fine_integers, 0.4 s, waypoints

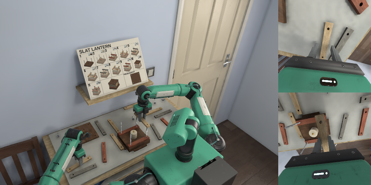R 484 -56 171, 0 0 -100, 0 -100 0, 23. L 479 383 47, 0 0 -100, -99 -15 0, 44. Base. Camera -385 572 1139, 67 -46 -58, -54 -84 4
48410,-5559,17140,31390,49,0,2290,47913,38276,4677,23800,-20492,-41,4387,0,0,0

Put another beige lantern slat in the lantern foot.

48438,-5664,16178,31409,-94,-10,27,47895,38380,4625,23803,-20486,-38,4294,0,8,7
